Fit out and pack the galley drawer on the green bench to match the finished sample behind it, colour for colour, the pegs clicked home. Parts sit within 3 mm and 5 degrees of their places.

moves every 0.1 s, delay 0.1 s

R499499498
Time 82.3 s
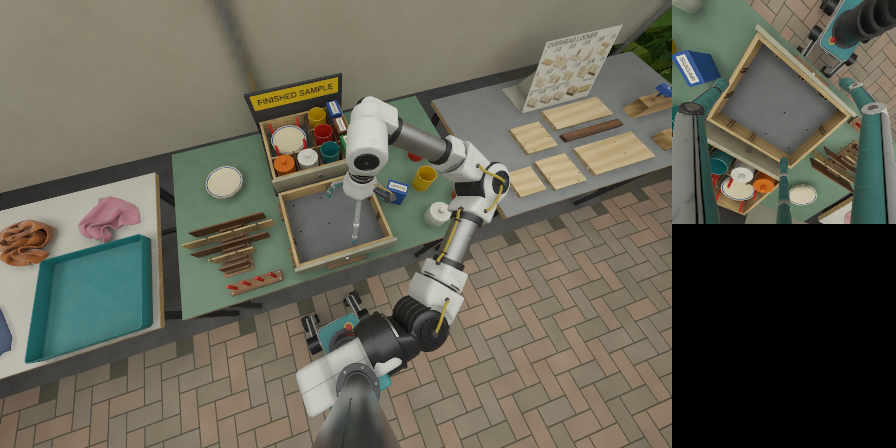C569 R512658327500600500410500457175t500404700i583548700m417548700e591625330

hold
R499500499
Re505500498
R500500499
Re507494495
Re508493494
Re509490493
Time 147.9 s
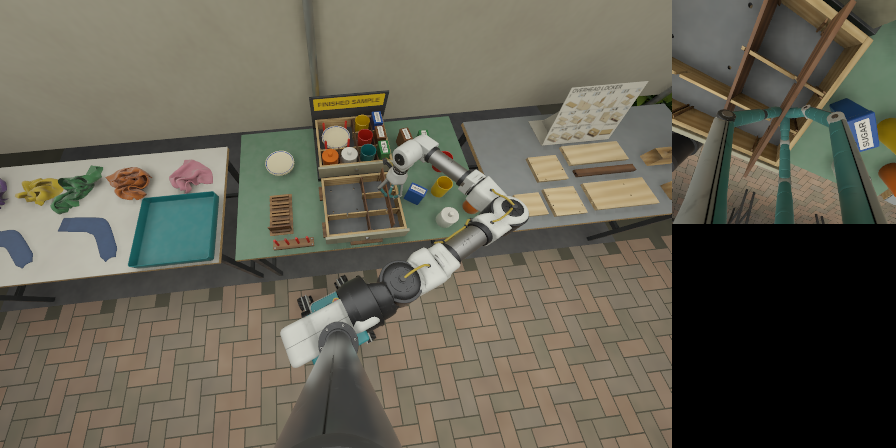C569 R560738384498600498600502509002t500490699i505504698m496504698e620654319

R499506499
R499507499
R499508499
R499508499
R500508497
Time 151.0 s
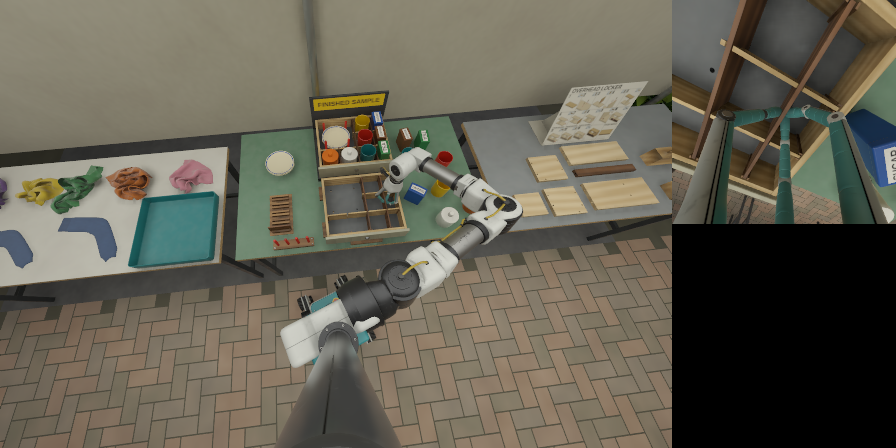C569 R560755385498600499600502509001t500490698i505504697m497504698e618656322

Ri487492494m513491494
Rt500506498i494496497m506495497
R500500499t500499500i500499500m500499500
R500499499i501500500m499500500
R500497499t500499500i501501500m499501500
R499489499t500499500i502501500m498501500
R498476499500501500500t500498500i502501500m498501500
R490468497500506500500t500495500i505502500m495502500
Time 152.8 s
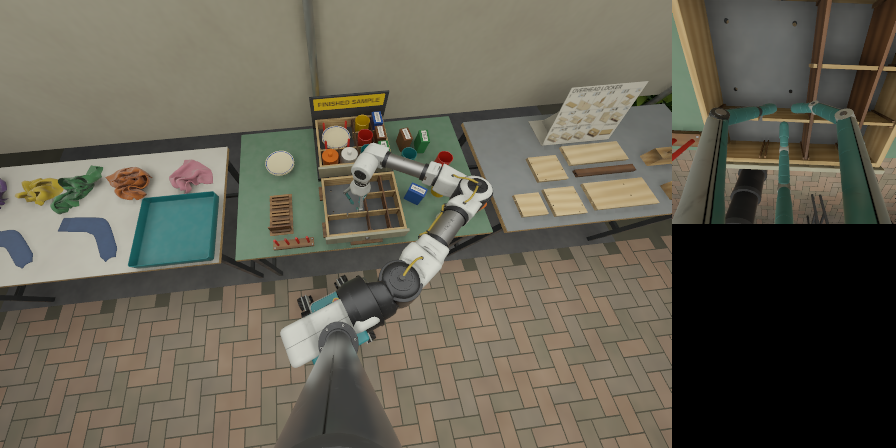C569 R520743374499600499592501460026t500480700i517510699m484510699e603659340

R429497480500522500500
R428497481500522500500
R429498480500522500500
R429498480500522500500
R430498481500522500500
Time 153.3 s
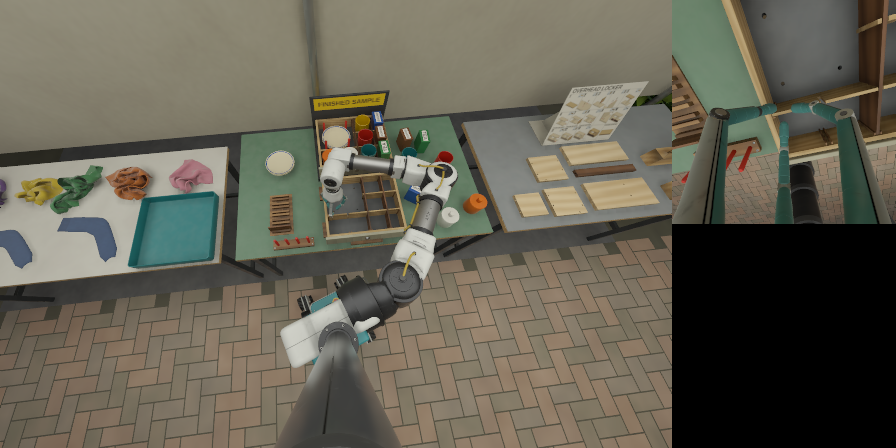C569 R491742367499600499575500434026t500480700i517510699m484510699e582662355

R430498481500522500500e436506521
R431499481500522500500e434505517
R431499480501522500500e433505513
R431500479501522500500e431506509
R431500479501521500500e432506505
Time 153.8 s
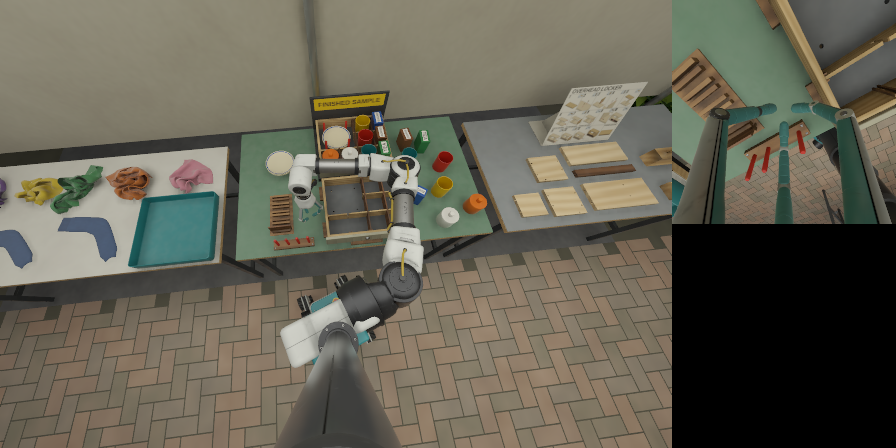C569 R464743360500600500552500414026t500480700i517510699m484510699e555665364

R431501479500519500500e432506501
R433503480500519500500
R436508481500520500500
R446513483501520500500
R461518488501518501500
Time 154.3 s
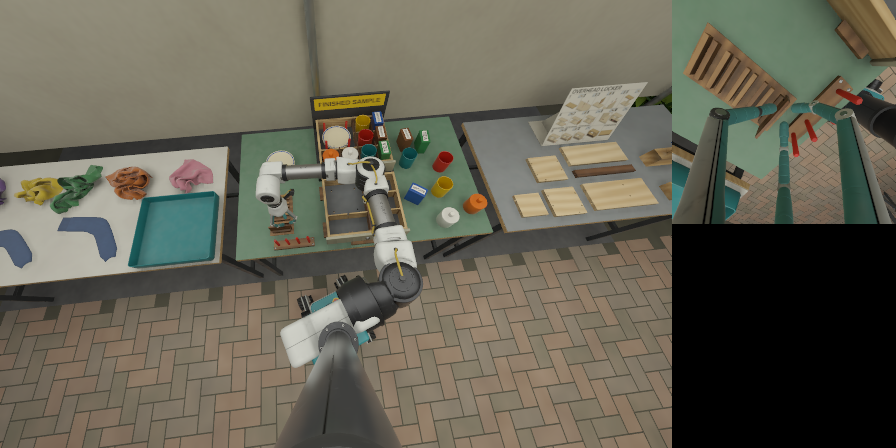C569 R435745352501600499523499403026t500480700i517510699m484510699e523668364

R477517492501514501500
hold
R497505498
hold
hold
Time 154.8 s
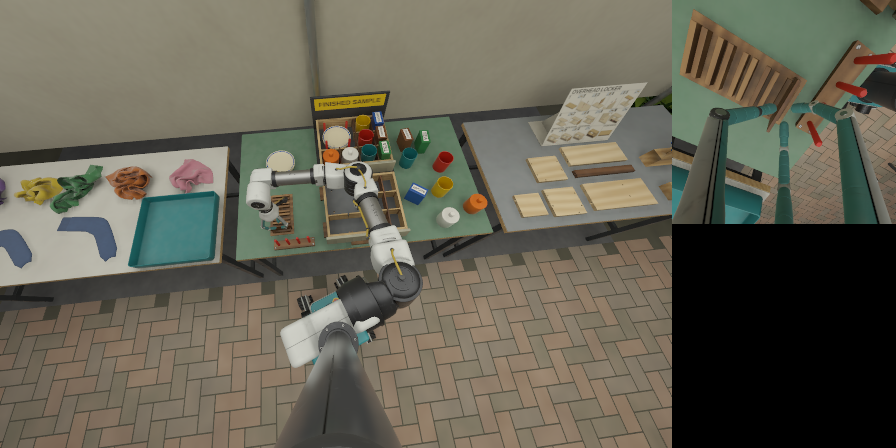C569 R430749351500600500511500401026t500480700i517510699m484510699e518671363

hold
R500506499
R500513499
R500519499500501500500
R500519498t500504500i498499500m502499500
R500515499t500506500i493496500m507496500
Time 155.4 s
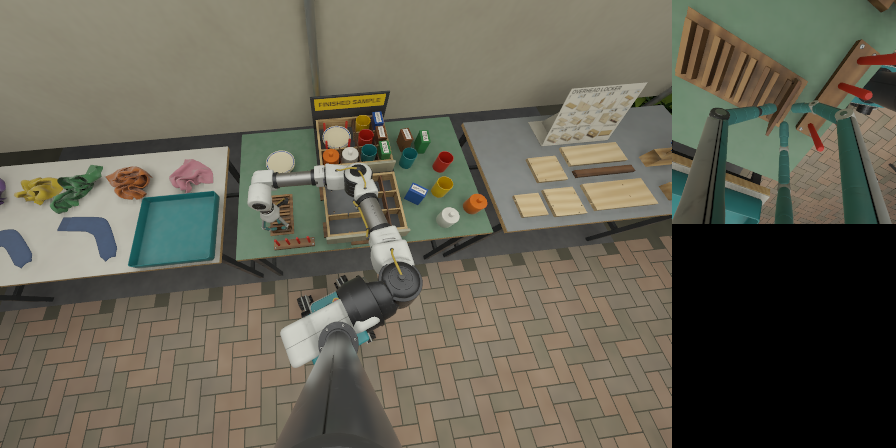C569 R430754351500600500510500401026t500481700i517510699m484510699e518673362

R500509499t500506499i491495500m504498500
Rt500506500i496498500m504498500
Rt500503499i498499499m502498499
Rt500511496i488493494m514492494
R499498498t500519491i476486488m525485488
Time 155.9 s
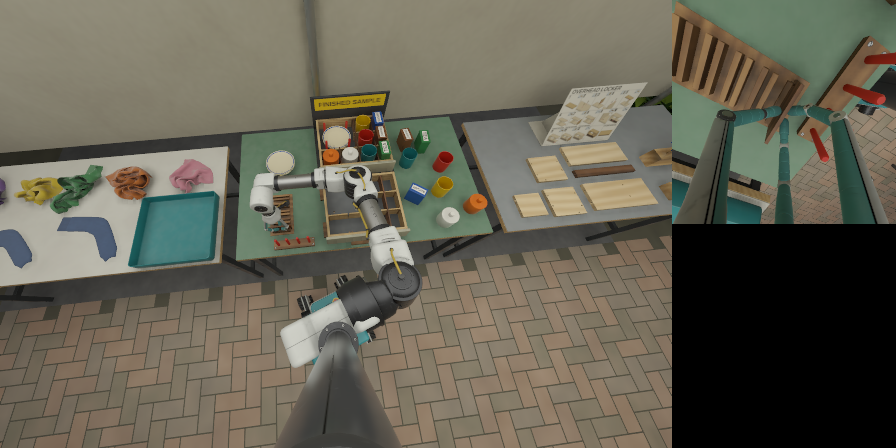C569 R430757351500600500510500400010t500489700i510506699m490506699e518675362

R499494499t500524490i474483486m526483487
R499488499i478484488m522484489
R499482499m521484489
R499477499t500521492m520484489
R500472499t500520492i480484489m519484489
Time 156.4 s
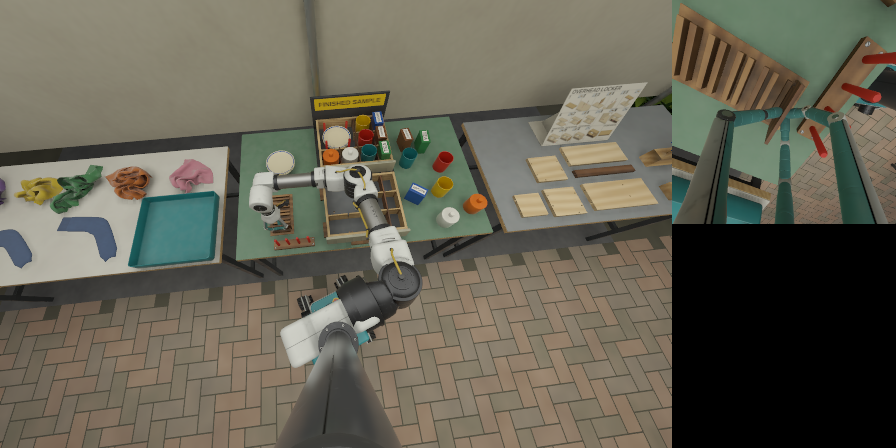C569 R430755351500600500510500401001t500491698i504504697m496504697e518674362

R500470499
R500476498t500519492i482484490m517484490
hold
Ri483484490
Rt500520492
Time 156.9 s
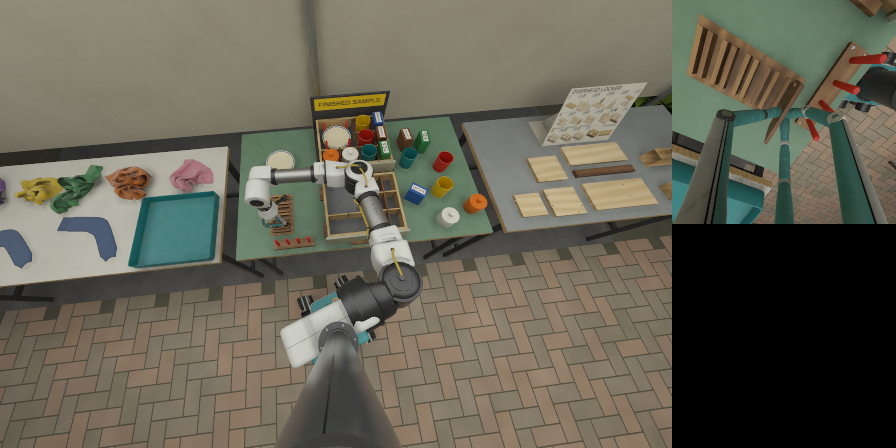C569 R430745351500600500510500401001t500491698i504504697m496504697e518669363

Rt500521491i482484490m517484490
hold
R500492499500497500500
R502480499500491500500t500521492i483483490m517483490
R510467500500482500500
R524458500500473500500
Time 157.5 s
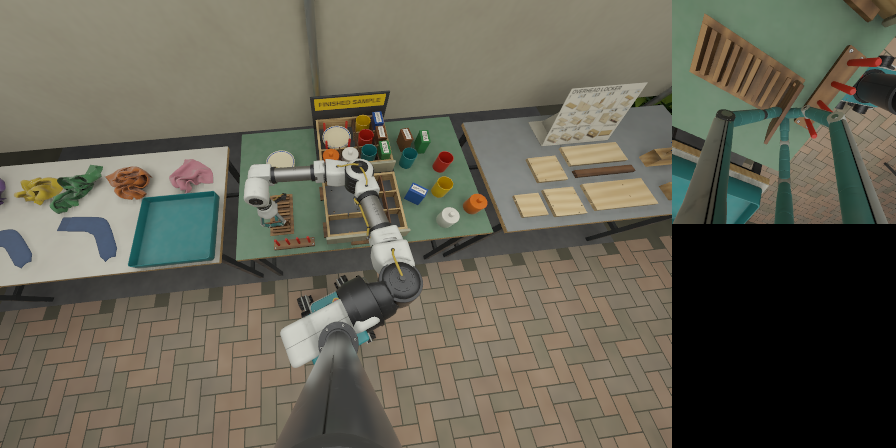C569 R430742351500600500515500401001t500490698i504503697m496503697e518668363

R540460502500468500500
R554468503500466500500t500521492i484483491m515483491
R564480503500467499500
R569490502500468499500t500520492i486483491m514483491
R571495502500470499500
